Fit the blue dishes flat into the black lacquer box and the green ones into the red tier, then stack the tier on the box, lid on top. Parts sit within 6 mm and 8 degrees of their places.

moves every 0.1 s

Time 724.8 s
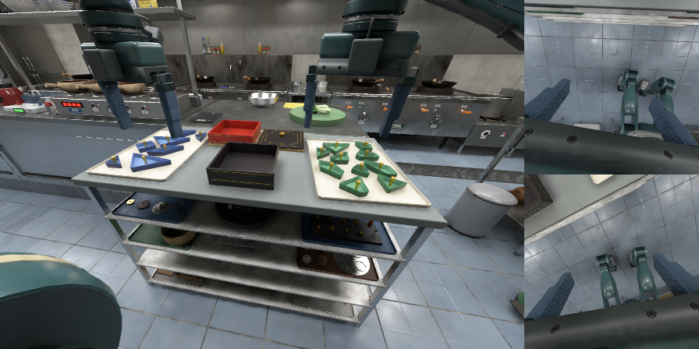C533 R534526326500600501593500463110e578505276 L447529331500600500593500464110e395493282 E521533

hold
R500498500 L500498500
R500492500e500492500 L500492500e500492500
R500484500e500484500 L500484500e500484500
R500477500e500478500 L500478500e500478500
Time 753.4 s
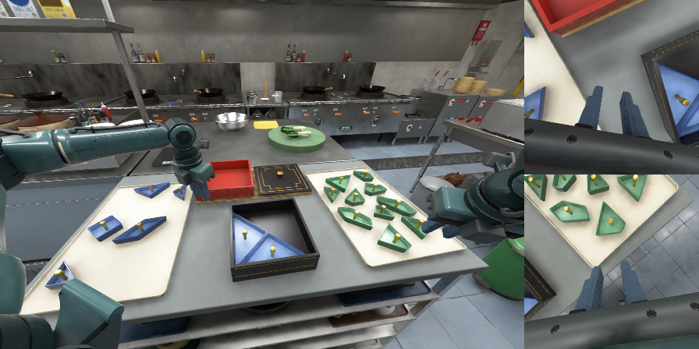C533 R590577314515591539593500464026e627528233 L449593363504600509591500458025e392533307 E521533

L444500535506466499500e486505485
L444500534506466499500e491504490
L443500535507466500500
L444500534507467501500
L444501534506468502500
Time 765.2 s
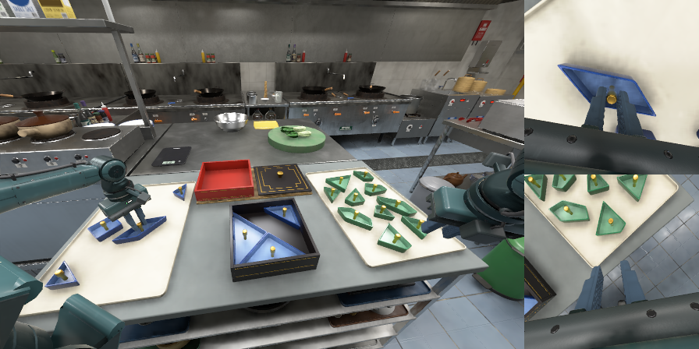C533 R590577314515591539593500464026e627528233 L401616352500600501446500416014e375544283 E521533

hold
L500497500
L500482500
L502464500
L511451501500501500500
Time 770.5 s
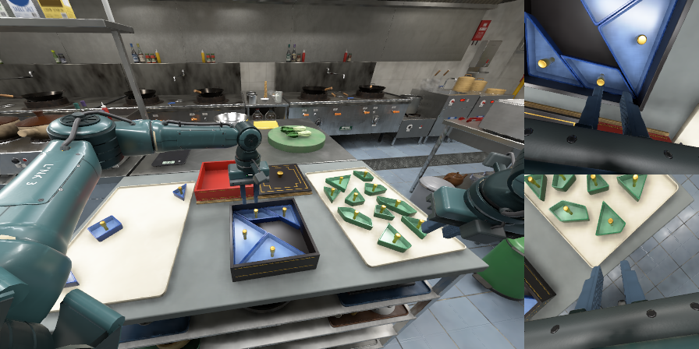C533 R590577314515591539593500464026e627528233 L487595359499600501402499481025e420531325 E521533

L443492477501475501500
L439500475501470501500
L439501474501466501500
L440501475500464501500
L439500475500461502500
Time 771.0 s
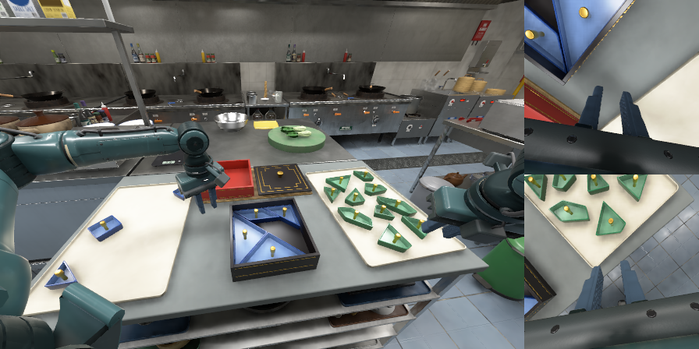C533 R590576314515591539593500464026e627528233 L457592347497600503426500433025e393535308 E521533

L439501475500460502500
L439501476500459503500
L439501476500458503500
L439500475500458503500
L438500475500459503500e482523447
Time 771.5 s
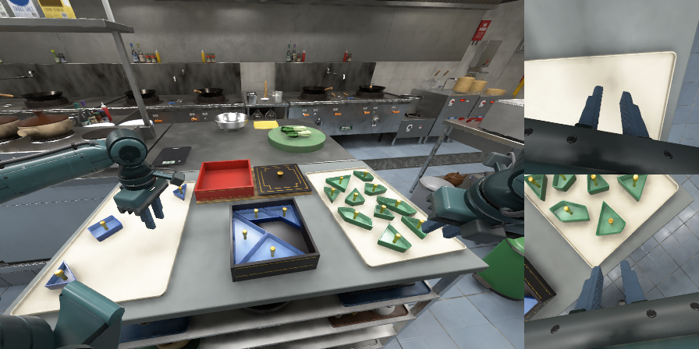C533 R590576314515591539593500464026e627528233 L425592334492600501491500400025e375544282 E521533

L438501475499460503500
L439501476499462502500
L439501476498463502500e493504452
L438501475498466503500e495490454
L438501475498469503500e498481460
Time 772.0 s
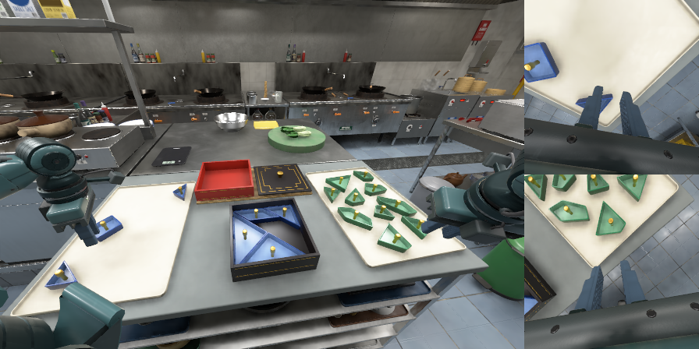C533 R590577314515591539593500464026e627528233 L393593321491599493556499417025e370549256 E521533

L442508477499475502500e500484463
L448518480499481502500e502494473
L466526487499489502500e501499483
L485528495500496501500e501501494
L496519498e500501497
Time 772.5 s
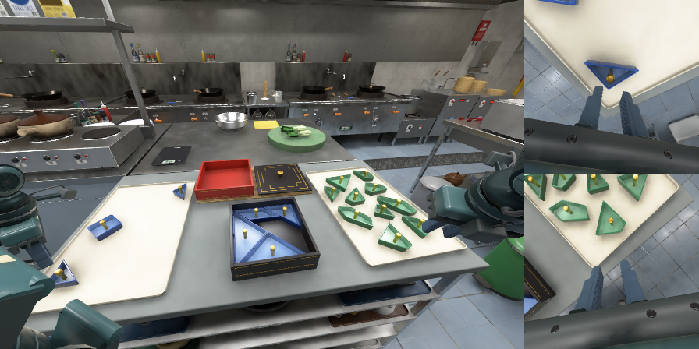C533 R590576314515591539593500464026e627528233 L372601313492599489577499436025e370545244 E521533

Le500498498
hold
hold
L499512501
L498523502
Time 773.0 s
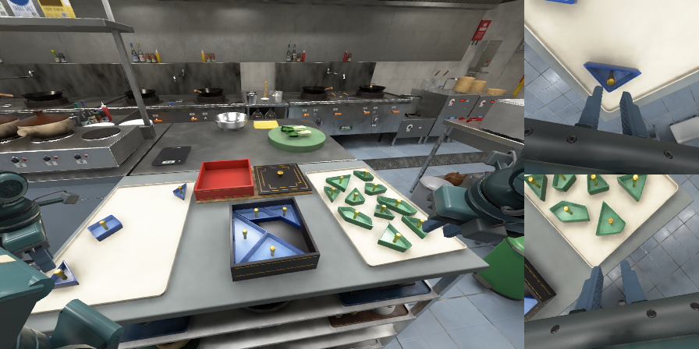C533 R590576314515591539593500464026e627528233 L372605313491599489577500436025e370545244 E521533

L498525501
L499521500
L500514500e500503500
L500507500500500500475e500503499
L500502500e500501499
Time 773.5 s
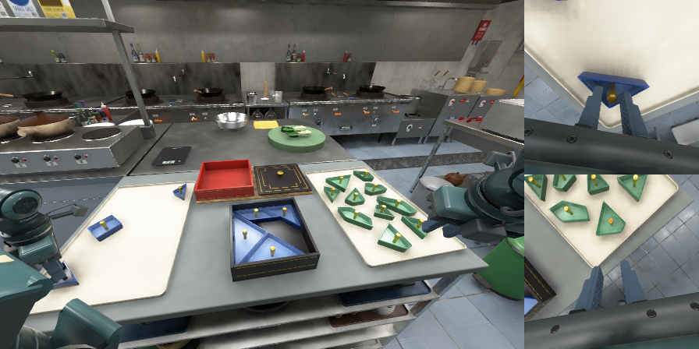C533 R590576314515591539593500464026e627528233 L371615313491599489577500436025e370546245 E521533

Le500500499
hold
hold
hold
L500497500
L500482500
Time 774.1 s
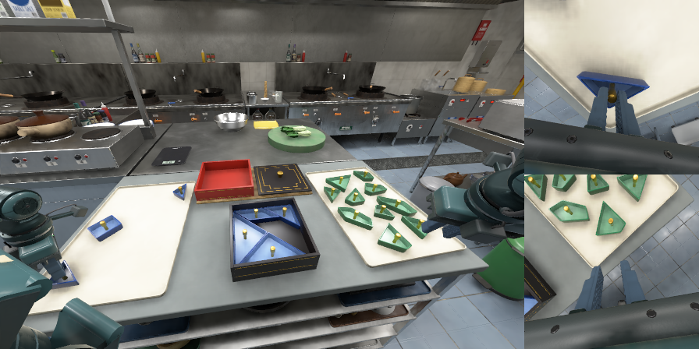C533 R590576314515591539593500464026e627528233 L371615313491599489577500436012e370546245 E521533

L502464501
L511451504500499500500e500500502
L524449507500498500500e499500509
L541463512500496500500e497489520
L555483516499494500500
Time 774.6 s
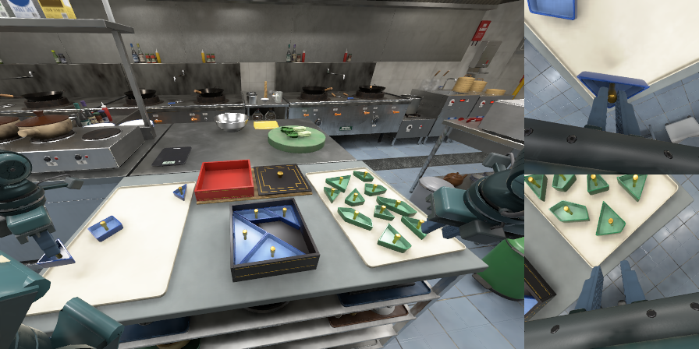C533 R590577314515591539593500464026e627528233 L380594316491599490579501439012e370544248 E521533

L564495519499492499500
L565499519499490499500
L565501518499489499500
L565501519500488499500
L564500519500488499500
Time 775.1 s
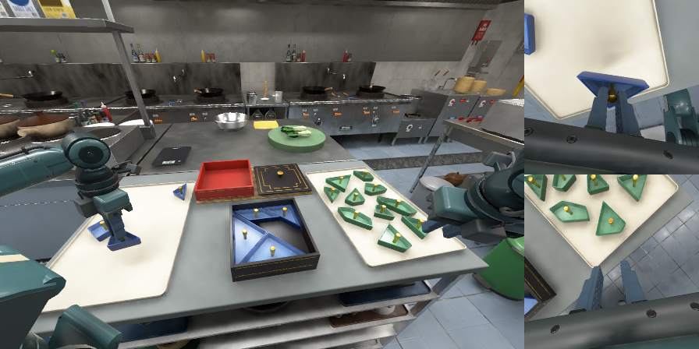C533 R590576314515591539593500464026e627528233 L414592326493599488589501454012e372542273 E521533

L564500519500487499500
L564500519500487499500
Re500499500 L564500519500487499500e530496554
L563500519500487499500
L563499520500486500500
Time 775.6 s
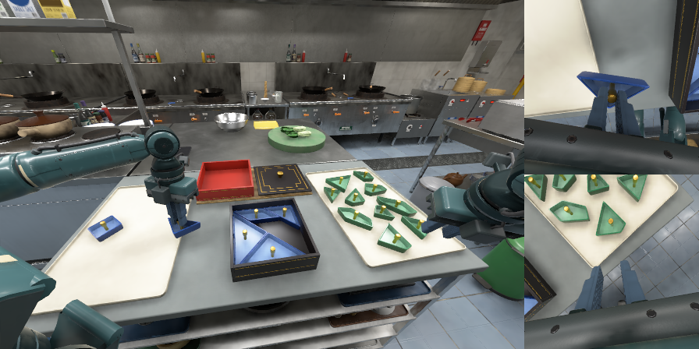C533 R590577314515591539593500464026e627528233 L448592336496599487597500475012e386541302 E521533

L563501519500487499500
L564501519500488499500
L563500519500489499500e550497536
L563500520500489500500e553497532
L562500520501490500500e555498527
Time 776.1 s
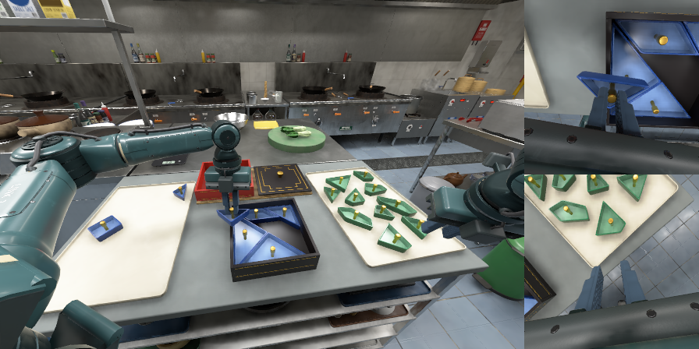C533 R590577314515591539593500464026e627528233 L478592345499599486600500495012e412540323 E521533

L560501519501492500500e554498521
L546505515501494499500
L531509510
L514508506501498499500
hold
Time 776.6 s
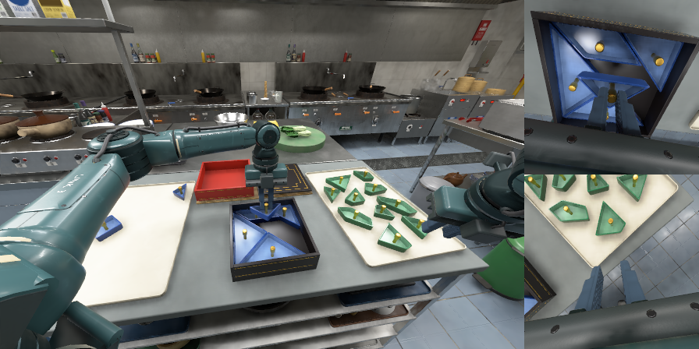C533 R590576314515591539593500464026e627528233 L502595352501599486600500507012e432541330 E521533

L500500501500500500500
hold
hold
L499502499
L499505498500501501500
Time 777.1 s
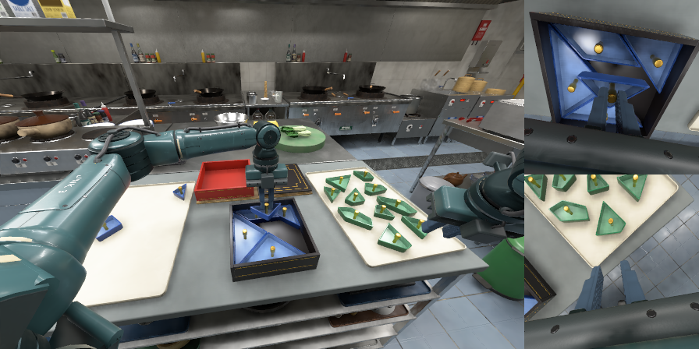C533 R590576314515591539593500464026e627528233 L502595352501599486600500507012e432541330 E521533

L499513499
L500521500
L499524500
L499522500
L499520500
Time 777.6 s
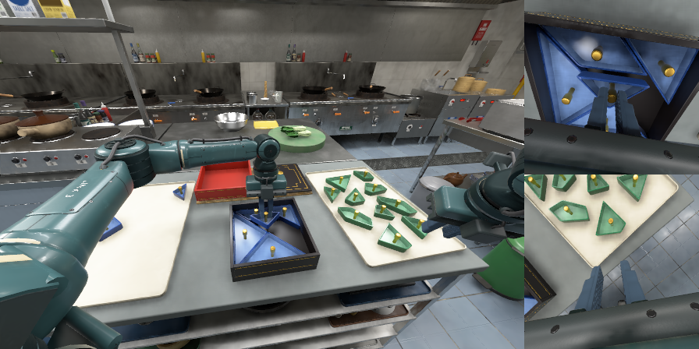C533 R590576314515591539593500464026e627528233 L502605352500599486600501506012e433545330 E521533

L499516501
L499511501
L500506501
hold
hold
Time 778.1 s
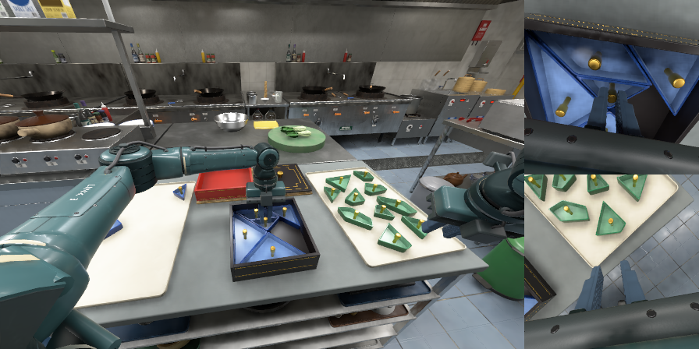C533 R590576314515591539593500464026e627528233 L502610352500599486600501506012e433548330 E521533

L501501500500499500500
L502500500
hold
L500500500500500500515
L500500500500500500513
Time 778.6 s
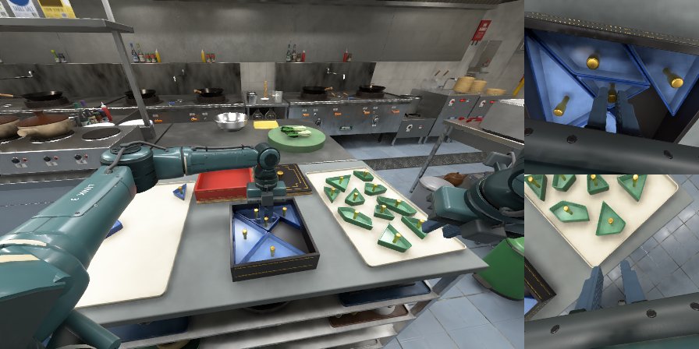C533 R590576314515591539593500464026e627528233 L502610352500599487600501507016e433548330 E521533

hold
hold
L500497500
L500481500
L496463501e495481500
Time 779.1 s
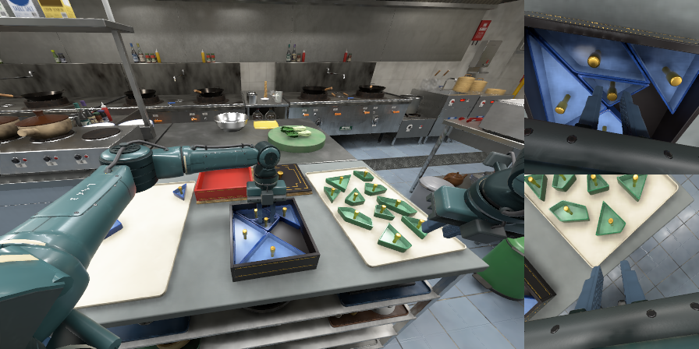C533 R590576314515591539593500464026e627528233 L502607352500599486600501507025e433547330 E521533

L480458502500502500500e482479496
L461464503501505500500e466483491
L444480504501508500500e455492486
L437493505501511500500e451498481
L433500505501513500500e450499476
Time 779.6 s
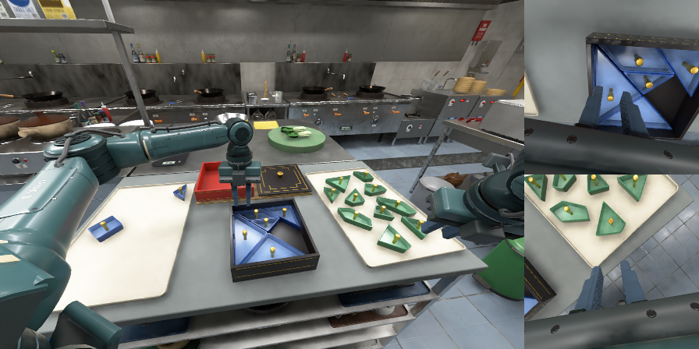C533 R590577314515591539593500464026e627528233 L481593354499599488600501496025e415541324 E521533

L434501505502515500500
L433500506502516500500
L434500506502516500500
L432501505502517500500
L434500505502518500500
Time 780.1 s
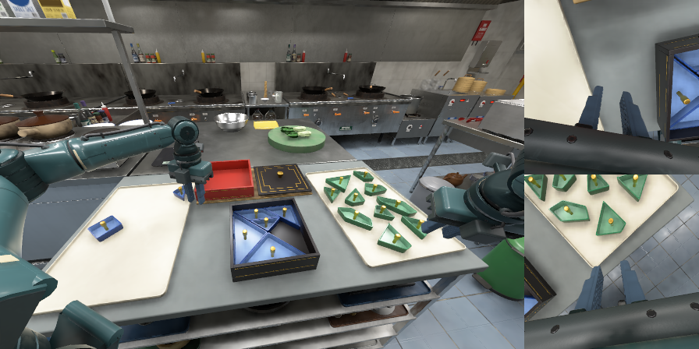C533 R590577314515591539593500464026e627528233 L446593357497600492595500468025e393541309 E521533

L433500506502518500500
L433500506503518500500
L433500506503518499500
L433500506502518499500
L433500506502518500500
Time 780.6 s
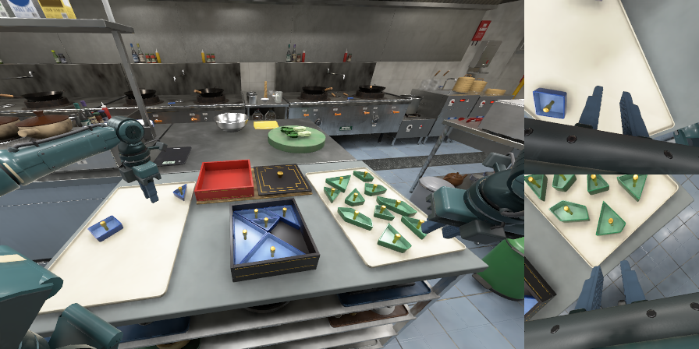C533 R590577314515591539593500464026e627528233 L414593360498600496581500442025e380542293 E521533

L433500506502517500500
L433500505502516500500
L432500506501515499500
L433500506501514500500
L437500505501512500500
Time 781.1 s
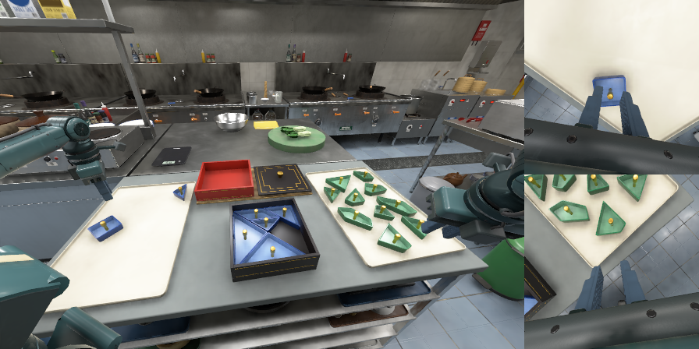C533 R590577314515591539593500464026e627528233 L375593363500600499559499420025e378542288 E521533

L448500504501509500500
L462500504501506500500
L479500503
hold
hold
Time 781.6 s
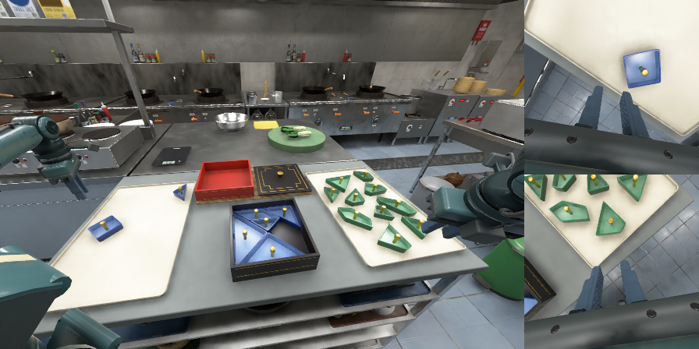C533 R590577314515591539593500464026e627528233 L358593364501600500552499414025e380542292 E521533

L501500500500500501500
hold
hold
B500500499
B502498490
